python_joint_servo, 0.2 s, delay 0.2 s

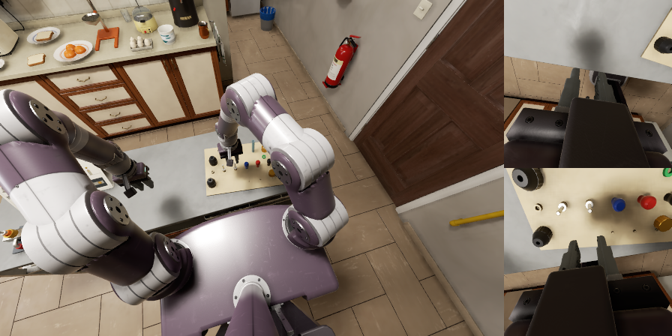R joints -21 37 33 85 0 26 21, 437 -46 975, -1 0 -100, 0 -100 0, 28. L joints 19 22 26 111 -1 22 -19, 377 301 1048, 0 1 -100, 0 -100 -1, 26. Torso joints 858. Base. Camera 5 -16 1714, 45 -13 -89, -27 -96 0
right.servo_j([-0.361, 0.647, 0.576, 1.481, 0.004, 0.446, 0.360])
right.gripper.move(0.028)
left.servo_j([0.335, 0.380, 0.446, 1.930, -0.012, 0.378, -0.323])
left.gripper.move(0.026)
torso.move(0.858)
base.move(0.000, 0.000, 0.000)

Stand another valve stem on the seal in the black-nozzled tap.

right.servo_j([-0.312, 0.838, 0.558, 1.324, 0.003, 0.421, 0.316])
right.gripper.move(0.031)
